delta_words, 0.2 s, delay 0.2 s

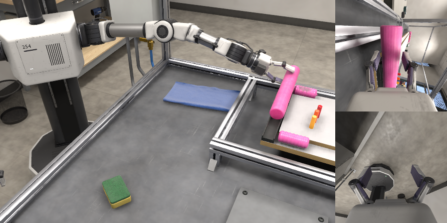R -654 850 715, 0 100 0, -95 0 -31, 96. L 445 664 1084, 89 33 -31, 30 -94 -16, 56. Camera 824, -2 60 80, 100 4 0

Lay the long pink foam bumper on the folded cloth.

R tipaway 0 L right 8 down 4 near 4 tipnear 1 tipright 3
